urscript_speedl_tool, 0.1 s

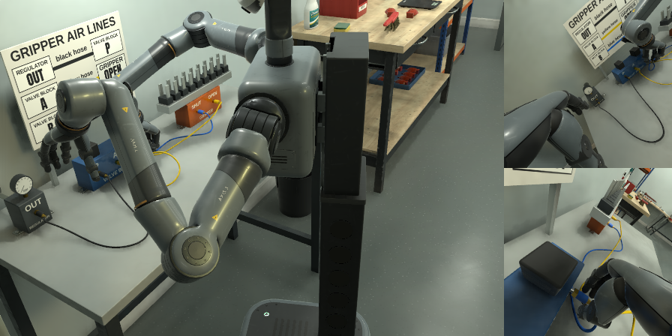R -400 783 1374, -17 98 -13, 55 20 81, 21, tips 17 28 123, 25 65 125, 6 66 125, -13 41 67. L -415 549 911, 0 100 -1, 81 0 -58, 96, tips 17 13 122, 29 -106 123, 6 -107 125, -18 -107 121. Base. Camera 1687, -3 53 85, 100 6 0

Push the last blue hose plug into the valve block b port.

speedl(in_tool([0.013, 0.002, -0.015, 0.00, 0.00, 0.00]), a=5) # right
rq_move(221) # right
set_thumb([0.000, 0.012, 0.000]) # right
set_index([0.000, -0.015, 0.000]) # right
set_middle([0.000, -0.012, 0.000]) # right
set_ring([0.000, 0.000, 0.000]) # right
speedl(in_tool([0.000, 0.000, 0.000, 0.00, 0.00, 0.00]), a=5) # left
rq_move(0) # left
set_thumb([0.000, 0.000, 0.000]) # left
set_index([0.000, 0.000, 0.000]) # left
set_middle([0.000, 0.000, 0.000]) # left
set_ring([0.000, 0.000, 0.000]) # left
set_base([0.000, 0.000, 0.00])
